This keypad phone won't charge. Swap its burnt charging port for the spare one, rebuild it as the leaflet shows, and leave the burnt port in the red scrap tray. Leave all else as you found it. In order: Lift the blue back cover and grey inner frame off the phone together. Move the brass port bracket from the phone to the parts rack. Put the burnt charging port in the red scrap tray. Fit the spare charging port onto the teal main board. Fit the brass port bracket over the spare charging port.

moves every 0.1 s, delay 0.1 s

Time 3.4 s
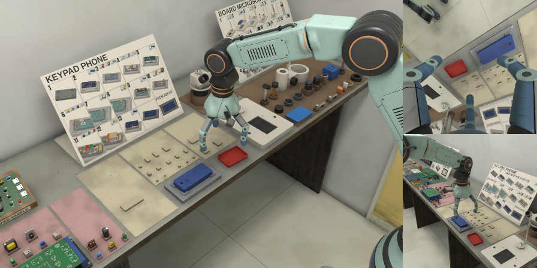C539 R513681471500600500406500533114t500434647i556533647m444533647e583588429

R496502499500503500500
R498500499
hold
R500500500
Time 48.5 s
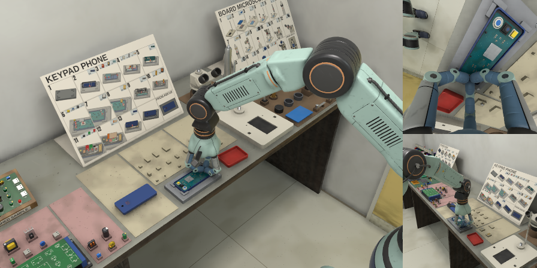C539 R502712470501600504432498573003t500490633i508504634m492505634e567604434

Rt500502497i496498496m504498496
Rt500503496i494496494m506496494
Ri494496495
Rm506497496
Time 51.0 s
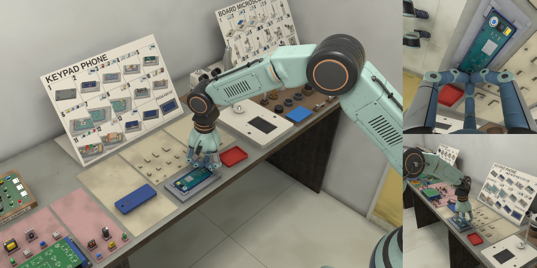C539 R503708471501600504432498573003t500490633i508504633m492505633e569602434

R511499511
R513500513
R514501514
R515501515
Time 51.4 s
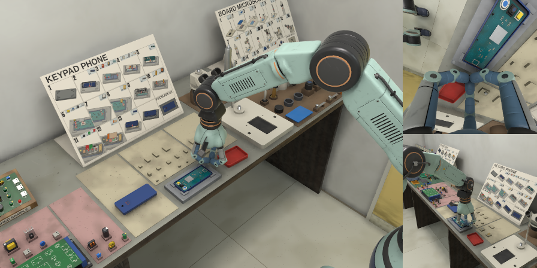C539 R507708476501600504432498573003t500490633i508504633m492505633e571601435

R516502515
R516502515
R514502515
R514502514
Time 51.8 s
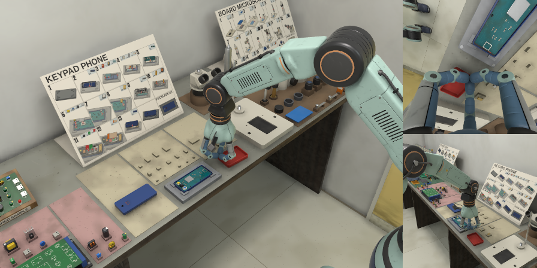C539 R514708482501600504432498573003t500490633i508504633m492505633e574600438

R512502512
R510503510501500499500
R508505508
R507507507
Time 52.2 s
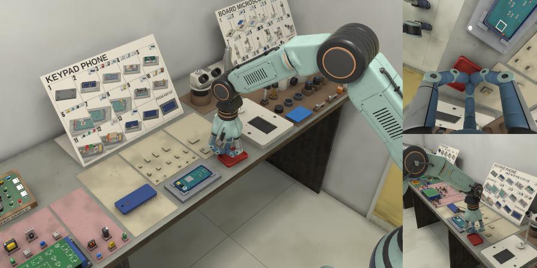C539 R520710488501600504432498573003t500490633i508504633m492505633e576599440

R506509506
R505510504
R504510503
R502508502
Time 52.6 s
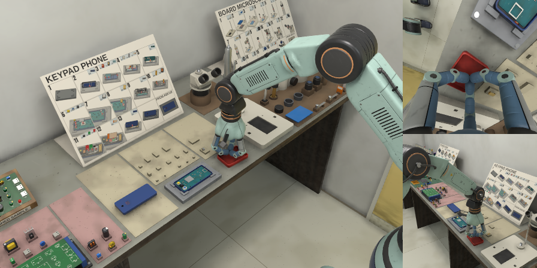C539 R522713490502600504432498573003t500490633i508504633m492505633e576600442

R501505501
R501503501
hold
hold
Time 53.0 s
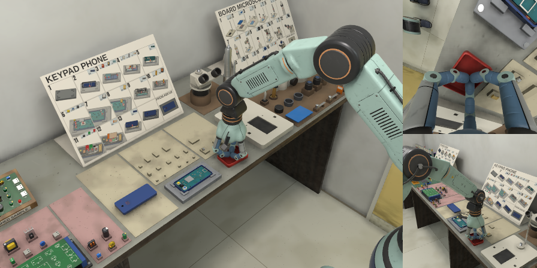C539 R523716491502600505432498573003t500490633i508504633m492505633e576602443

hold
Rt500502499i497498498m503499498
Rt500501500i499500500m501500500
Rt500498500i502501500m498501500
Rt500496500i504502500m496502500
